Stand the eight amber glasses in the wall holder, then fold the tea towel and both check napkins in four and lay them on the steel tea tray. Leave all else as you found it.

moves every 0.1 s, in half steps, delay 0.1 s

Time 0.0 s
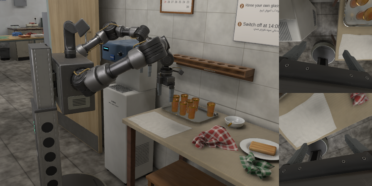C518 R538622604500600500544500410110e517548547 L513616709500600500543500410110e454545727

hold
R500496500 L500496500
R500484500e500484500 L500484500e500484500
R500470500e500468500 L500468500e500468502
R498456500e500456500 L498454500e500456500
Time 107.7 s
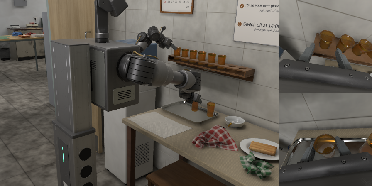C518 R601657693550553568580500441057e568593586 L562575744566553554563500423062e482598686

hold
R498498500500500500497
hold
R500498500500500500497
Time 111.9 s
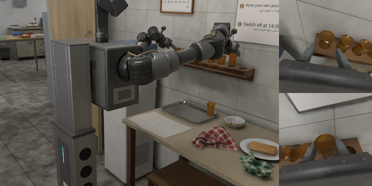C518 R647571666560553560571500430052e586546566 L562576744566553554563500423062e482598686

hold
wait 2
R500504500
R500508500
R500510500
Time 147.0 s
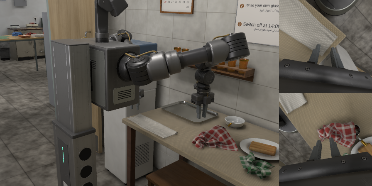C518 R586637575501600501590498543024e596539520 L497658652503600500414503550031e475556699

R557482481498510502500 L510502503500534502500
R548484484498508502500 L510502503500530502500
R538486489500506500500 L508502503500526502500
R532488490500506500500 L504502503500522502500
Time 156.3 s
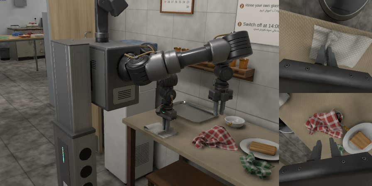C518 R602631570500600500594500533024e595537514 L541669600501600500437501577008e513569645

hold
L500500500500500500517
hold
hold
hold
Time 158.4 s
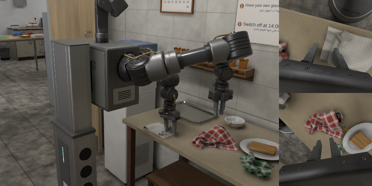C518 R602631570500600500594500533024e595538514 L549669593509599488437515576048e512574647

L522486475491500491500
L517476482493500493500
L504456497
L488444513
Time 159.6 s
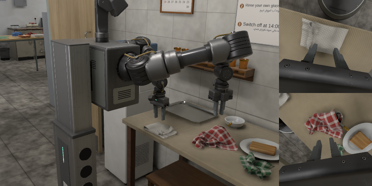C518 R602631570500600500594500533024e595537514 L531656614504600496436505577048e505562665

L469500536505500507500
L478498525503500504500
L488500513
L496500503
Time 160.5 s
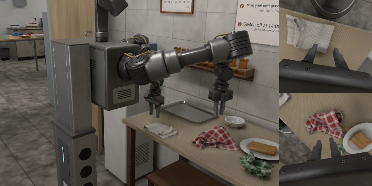C518 R602631570500600500594500533024e595537514 L526657621500600500436500577048e502560670

L503542492500500500492
L505546493
L503546494
L503536496
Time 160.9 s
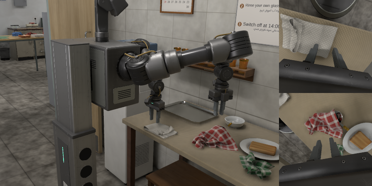C518 R602631570500600500594500533024e595537514 L526666620499600500436499577043e504568667

L501526496
L500514498
L500504498500502500497
L500500500500500500509
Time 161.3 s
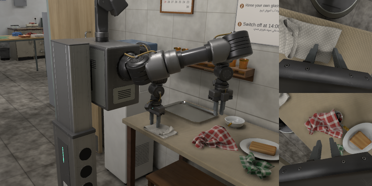C518 R602631570500600500594500533024e595537514 L527671619500600500436499577043e504571666

hold
hold
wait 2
L500500500
L500504500
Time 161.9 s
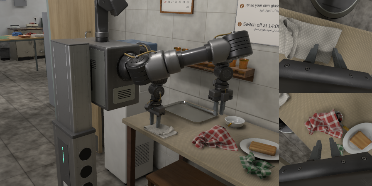C518 R602631570500600500594500533024e595537514 L527671619499600500436499577042e504571666

L500506500
L500508500
L500508500
L500510500
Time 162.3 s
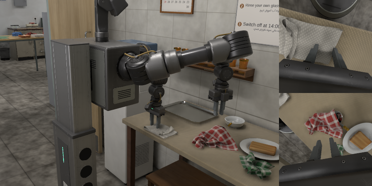C518 R602631570500600500594500533024e595537514 L527672619499600501436499577042e504572666

L500510500500500500494
L500508498
L501502496500500500490
L503504496500500500490
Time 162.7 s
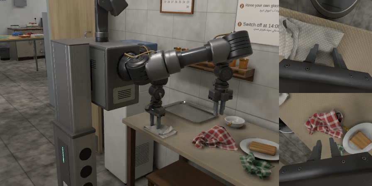C518 R602631570500600500594500533024e595537514 L527673619500600501436499577042e505573665

L503506494500500500490
L503508494
L503508496500500500490
L503508496500500500490
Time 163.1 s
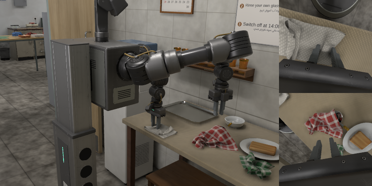C518 R602631570500600500594500533024e595537514 L528673618500600500436500577026e505573665

L503506496500500500490
L503506496500500500490
L503508496500500500492
L503508494
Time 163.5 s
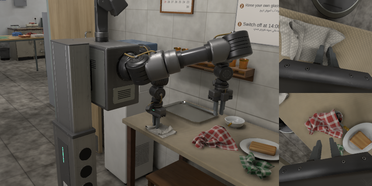C518 R602631570500600500594500533024e595537514 L528673617500600501436500577008e505573664

L503506494
L505506495
L503506494
hold
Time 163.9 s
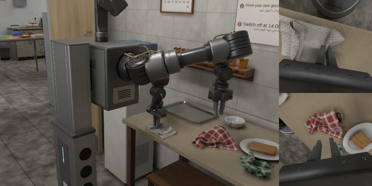C518 R602631570500600500594500533024e595537514 L529673616500600501436499577008e506573663

L500508498
hold
L500506498
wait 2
L502494498
L503484494
L505470493
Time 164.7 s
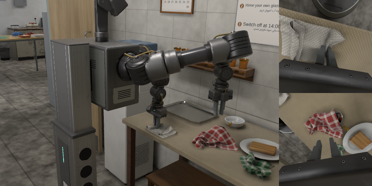C518 R602631570500600500594500533024e595537514 L529672616500600501436500577007e506573663

L507456491500500502495
L509448493
L509444491
L511444495
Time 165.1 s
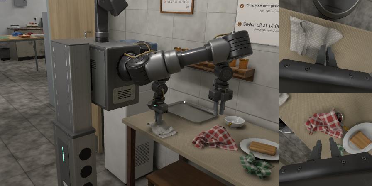C518 R602631570500600500594500533024e595537514 L531664615500600500436499577006e507567662

L512444500498500500500
L515446510500494498500
L516446518503486494500e493454507
L520446529503480492500e489436507
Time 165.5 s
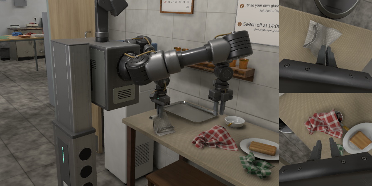C518 R602631570500600500594500533024e595537514 L534651615501600500434500575005e506556663

L523446537505476493500e484432512
L524446544505474491500e482444516
L522448545505474491500
L521456541505476493500
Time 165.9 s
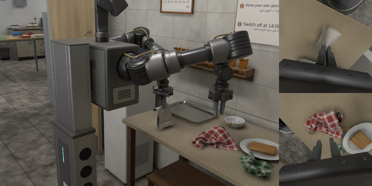C518 R602631570500600500594500533024e595537514 L539640623507600504422503563005e502544666

L518464535505480495500
L515472526503486494500
L508480517503490496500e492476501
L503490508e497480496
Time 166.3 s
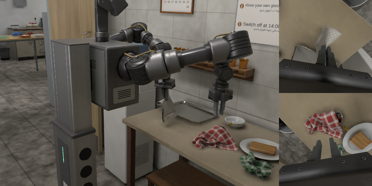C518 R602631570500600500594500533024e595537514 L542633630510599508415505552005e500539667

hold
L500500500
hold
hold
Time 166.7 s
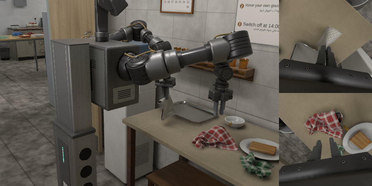C518 R602631570500600500594500533024e595537514 L543632630510599509414504551005e500538667

hold
hold
hold
hold
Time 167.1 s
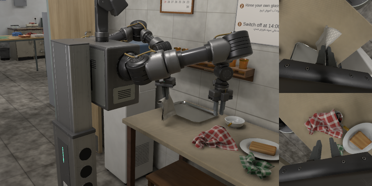C518 R602631570500600500594500533024e595537514 L543632630510599509414504551005e500538667

hold
hold
hold
hold
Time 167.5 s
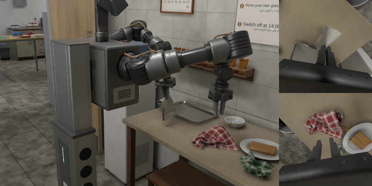C518 R602631570500600500594500533024e595537514 L543632630510599509414504551005e500538667

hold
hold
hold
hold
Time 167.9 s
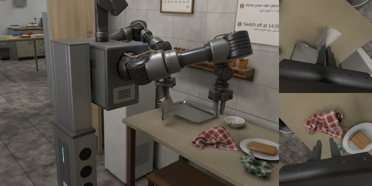C518 R602631570500600500594500533024e595537514 L543632630510599509414504551005e500538667

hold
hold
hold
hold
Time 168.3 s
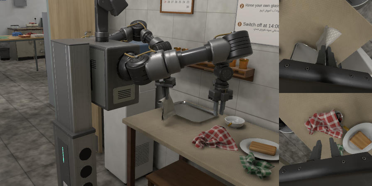C518 R602631570500600500594500533024e595537514 L543632630510599509414504551005e500538667

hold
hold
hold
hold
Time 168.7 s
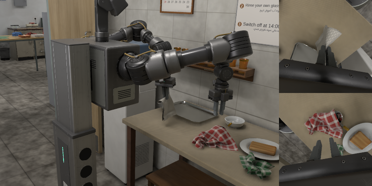C518 R602631570500600500594500533024e595537514 L543632630510599509414504551005e500538667

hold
L503500506498496498500
L508500515499492494500
L514500528499488492500
L519500537499484490500
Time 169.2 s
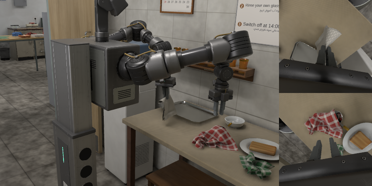C518 R602631570500600500594500533024e595537514 L544632632512599508413507548005e499539669

L524500546500482486500
L527500552500478484500
L529500556498476484500
L531500557498476482500
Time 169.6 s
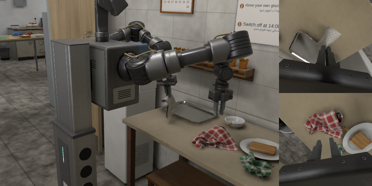C518 R602631570500600500594500533024e595537514 L549632642521597510408516536005e495541676

L531498557498476482500
L529498556500476482500
L529500558500476484500e483506522
L529500558498476484500
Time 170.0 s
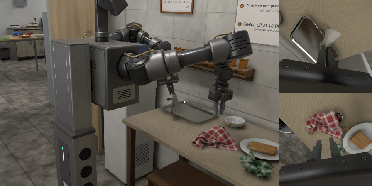C518 R602631570500600500594500533024e595537514 L556632654530594514406528519005e492543681

L531498559498476482500
L531498559498476482500
L531498559500476482500
L529498556500476484500
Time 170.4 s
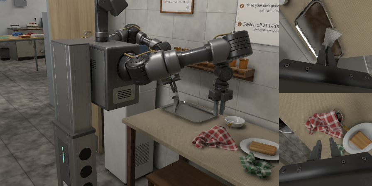C518 R602631570500600500594500533024e595537514 L562632666539590518408539503005e489546686

L529498556498476482500
L529498558498476482500
L528500560498476482500
L529498558498476484500e497512506
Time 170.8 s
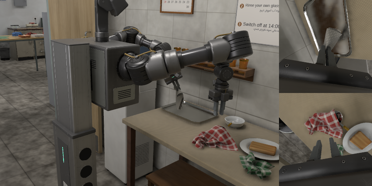C518 R602631570500600500594500533024e595537514 L568632677545586524413549489005e487549688

L529498558500476482500
L529498558500476482500
L527498558498476482500
L526498560498476484500
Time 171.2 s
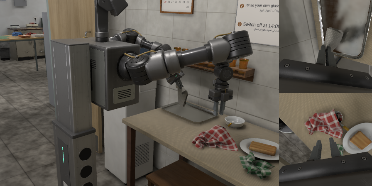C518 R602631570500600500594500533024e595537514 L575632690551580532424559473005e486554690

L526498560500476484500
L527498556500476482500
L524496550500478484500
L519498541500482488500
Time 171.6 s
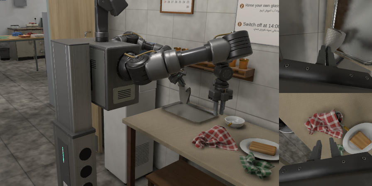C518 R602631570500600500594500533024e595537514 L580631702554574541438567460005e487558689

L514498530499488490500
L511498522499492492500e506504497
L505500511
L501500504500498498500
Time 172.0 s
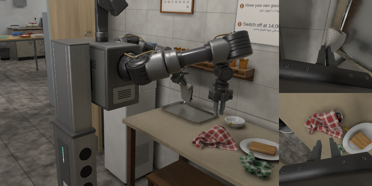C518 R602631570500600500594500533024e595537514 L584631708555571545445571455005e488560688

hold
hold
hold
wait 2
L498508498498500502500
